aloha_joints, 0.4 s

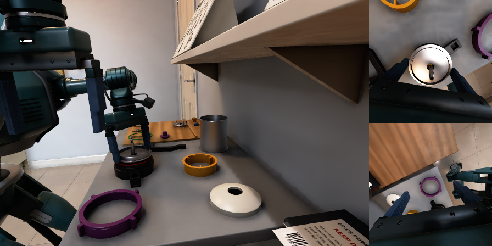R joints 152 78 -120 110 -67 115 136, 331 -394 219, 0 0 -100, -98 21 0, 110. L joints 94 0 -87 90 -91 87 -135, 399 -112 62, 10 -10 -99, -71 -71 0, 105. Torso joints 270. Base. Camera 466 -706 286, 14 96 -25, 99 -16 -4
[1.649, 0.001, -1.519, 1.569, -1.593, 1.519, -2.355, 0.95, 2.654, 1.358, -2.092, 1.915, -1.173, 2.007, 2.368, 1.00, 0.270, 0.000, 0.000, 0.000]

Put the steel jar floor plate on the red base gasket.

[1.639, 0.000, -1.529, 1.569, -1.603, 1.508, -2.355, 0.86, 2.653, 1.357, -2.093, 1.914, -1.173, 2.006, 2.367, 1.00, 0.270, 0.000, 0.000, 0.000]
